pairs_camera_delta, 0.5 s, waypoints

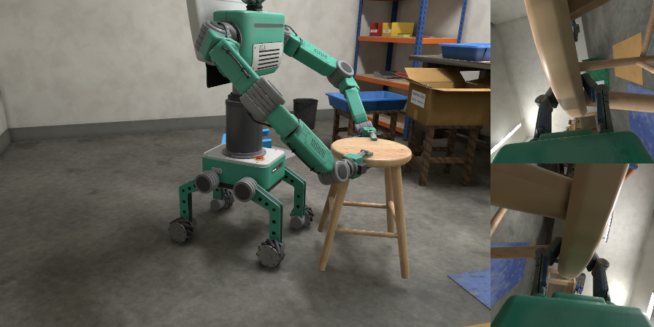R 435 -13 1431, 72 -20 66, 2 -95 -32, 32. L 512 -78 1617, -11 33 -94, -1 94 33, 32. Base. Camera 922, 0 -95 -32

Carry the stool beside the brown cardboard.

R: position x=+39 y=+26 z=+2 rotation rx=+0.2 ry=+0.5 rz=-0.8 grip=-32 | L: position x=+39 y=+25 z=+5 rotation rx=-1.1 ry=-0.1 rz=-0.2 grip=-32 | base forward=+0 left=+0 turn_left=+0.0
